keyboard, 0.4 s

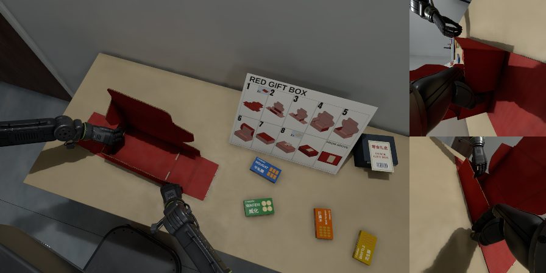R -125 984 187, -2 100 7, -36 -7 93, 3, tips 13 31 104, 18 47 105, 4 47 105, -10 47 102, -23 49 91. L -338 993 426, 31 79 53, -86 -1 51, 0, tips 13 -32 104, 17 -44 105, 4 -43 104, -10 -43 102, -24 -40 91. Base. Camera 1027, 0 92 39, 100 0 0

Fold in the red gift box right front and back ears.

R> x1 ring -1 1 0 L> f3 w1 thumb 0 1 1 little -1 -1 0
